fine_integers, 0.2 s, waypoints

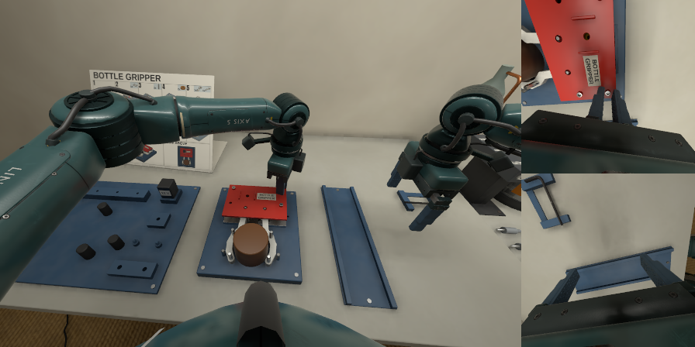R 400 -310 936, 0 0 -100, -100 9 0, 110. L 488 -55 891, 1 0 -100, 93 -37 0, 14. Base. Head 0 42. Camera 113 0 1277, 74 0 -67, 0 -100 0
40031,-31042,93628,21160,-23202,-27,11000,48842,-5508,89124,25946,17682,84,1449,0,0,0,9,7330

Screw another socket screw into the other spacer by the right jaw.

40043,-31022,93673,21161,-23202,-26,11000,48840,-5401,89124,20345,23841,12,1449,5,3,-2,-18,7329
